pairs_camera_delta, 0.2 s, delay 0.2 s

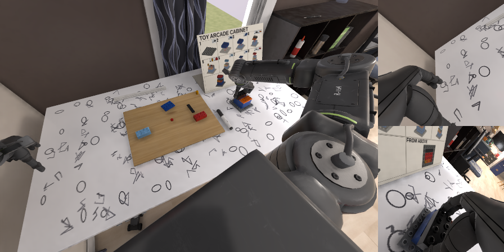R 273 -170 742, -2 58 82, 83 -44 33, 57, tips 12 4 105, 19 74 106, 5 74 105, -8 36 47, -18 35 43. L -442 89 405, 0 58 81, 68 60 -42, 81, tips 12 8 104, 20 -86 105, 5 -87 105, -9 -34 55, -18 -33 50. Base. Head -33 55. Camera 1285, 0 -58 -82

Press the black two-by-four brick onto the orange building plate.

R: position x=+13 y=-6 z=+7 rotation rx=+0.4 ry=+1.3 rz=+0.9 grip=-14 thumb thumb_x=+3 thumb_y=+43 thumb_z=-12 index index_x=-1 index_y=-22 index_z=-3 middle middle_x=+0 middle_y=-22 middle_z=-5 ring ring_x=+0 ring_y=+0 ring_z=+0 little little_x=+0 little_y=+0 little_z=+0 | L: position x=+0 y=+0 z=+0 rotation rx=+0.0 ry=+0.0 rz=+0.0 thumb thumb_x=+0 thumb_y=+0 thumb_z=+0 index index_x=+0 index_y=+1 index_z=+0 middle middle_x=+0 middle_y=+0 middle_z=+0 ring ring_x=+0 ring_y=+0 ring_z=+0 little little_x=+0 little_y=+0 little_z=+0
